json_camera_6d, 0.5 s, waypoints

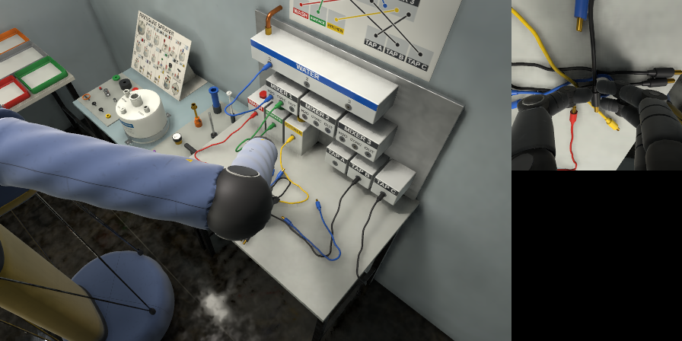R 5 136 1318, 2 53 85, -60 69 -41, 8, tips 0 -18 158, 15 8 160, -15 16 160. Base. Camera 1961, -6 -60 -80
{"arm": {"position": [0.005, 0.136, 1.318], "rotation": [0.802, 0.499, -0.328, -0.597, 0.688, -0.413], "gripper": 0.008, "thumb": [0.000, -0.018, 0.158], "index": [0.015, 0.008, 0.160], "middle": [-0.015, 0.016, 0.160]}, "base": [0.000, 0.000, 0.000]}

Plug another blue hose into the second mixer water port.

{"arm": {"position": [0.011, 0.150, 1.304], "rotation": [0.822, 0.476, -0.312, -0.569, 0.693, -0.443], "gripper": 0.000, "thumb": [0.000, -0.013, 0.156], "index": [0.015, 0.003, 0.158], "middle": [-0.015, 0.011, 0.158]}, "base": [0.000, 0.000, 0.000]}
